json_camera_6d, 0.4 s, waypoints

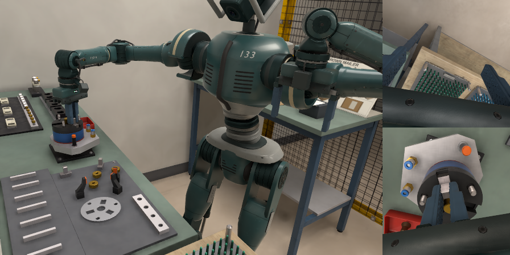R -416 -28 1086, -6 92 38, -45 31 -84, 11. L 249 -21 713, -6 92 38, 76 29 -58, 110. Base. Camera 536, 6 -92 -38
{"right": {"position": [-0.416, -0.028, 1.086], "rotation": [0.893, 0.221, -0.392, -0.446, 0.314, -0.838], "gripper": 0.011}, "left": {"position": [0.249, -0.021, 0.713], "rotation": [0.642, -0.251, 0.724, 0.764, 0.289, -0.577], "gripper": 0.110}, "base": [0.000, 0.000, 0.000]}

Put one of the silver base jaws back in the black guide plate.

{"right": {"position": [-0.416, -0.027, 1.087], "rotation": [0.893, 0.221, -0.392, -0.446, 0.312, -0.839], "gripper": 0.026}, "left": {"position": [0.249, -0.021, 0.713], "rotation": [0.642, -0.251, 0.724, 0.764, 0.290, -0.577], "gripper": 0.110}, "base": [0.000, 0.000, 0.001]}
